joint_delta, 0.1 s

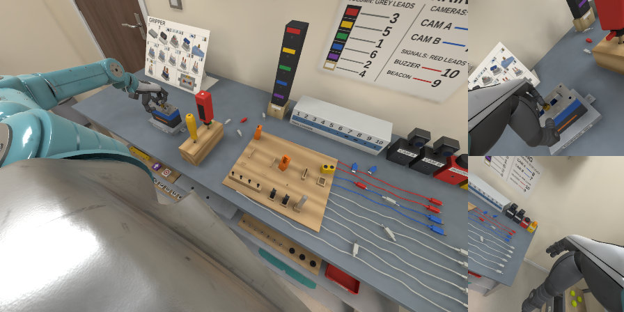R joints 106 93 -63 115 -88 91 -158, 369 -449 405, 0 0 -100, 100 0 0, 96, tips 15 -12 123, 21 106 124, 4 106 125. L joints 121 108 -129 74 103 -40 -28, 312 708 102, 1 1 -100, -98 -22 -1, 19, tips 17 -24 107, 17 -72 107, 6 -43 71. Torso joints 380. Base. Head 45 52. Camera 98 53 569, 43 43 -79, 71 -71 0

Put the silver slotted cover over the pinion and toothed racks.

Rt500500500 L488504529510486484512501t500500500i499499501m500500502
